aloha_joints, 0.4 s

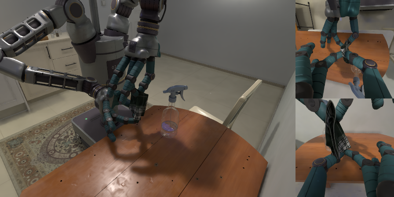R joints 87 88 42 130 -50 -57 18, 660 -302 860, 99 3 -14, 3 -100 1, 0, tips 0 -15 233, 37 131 229, 0 12 236, -37 128 231. L joints -10 60 34 85 -46 53 -27, 662 -268 995, 1 -22 -97, -2 97 -22, 0, tips 0 14 232, 37 -124 233, 0 -14 235, -37 -124 232. Torso joints 119. Camera 1115 -720 1354, -56 64 -53, 74 67 2
[-0.181, 1.047, 0.588, 1.482, -0.795, 0.933, -0.471, 0.00, 0.000, 0.014, 0.232, 0.037, -0.124, 0.233, 0.000, -0.014, 0.235, -0.037, -0.124, 0.232, 1.526, 1.529, 0.733, 2.271, -0.868, -0.990, 0.306, 0.00, 0.000, -0.015, 0.233, 0.037, 0.131, 0.229, 0.000, 0.012, 0.236, -0.037, 0.128, 0.231, 0.119]

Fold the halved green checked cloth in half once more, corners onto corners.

[-0.062, 1.051, 0.611, 1.589, -0.805, 0.748, -0.515, 0.00, 0.000, 0.000, 0.226, 0.037, -0.124, 0.233, 0.000, 0.008, 0.225, -0.037, -0.124, 0.233, 1.534, 1.399, 0.735, 2.294, -0.803, -0.953, 0.249, 0.00, 0.000, 0.001, 0.226, 0.037, 0.124, 0.232, 0.000, -0.010, 0.225, -0.037, 0.125, 0.232, 0.120]
